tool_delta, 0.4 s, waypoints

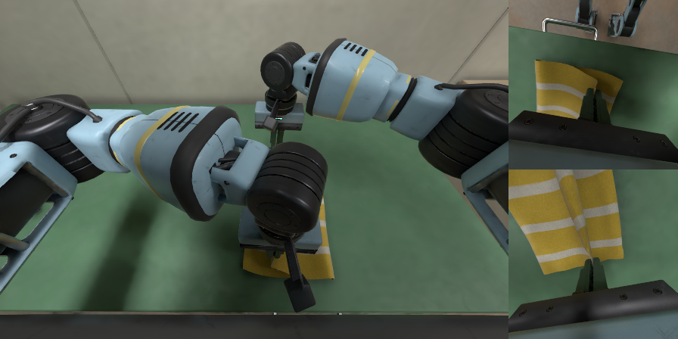R 60 372 386, 1 100 -1, -100 1 9, 3. L 36 372 107, 1 100 -1, -100 1 8, 3. Base. Head 0 51. Camera 1246, 0 78 63, 100 0 0

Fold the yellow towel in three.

R502525530500500500522 L502525530500500500524 B500500500
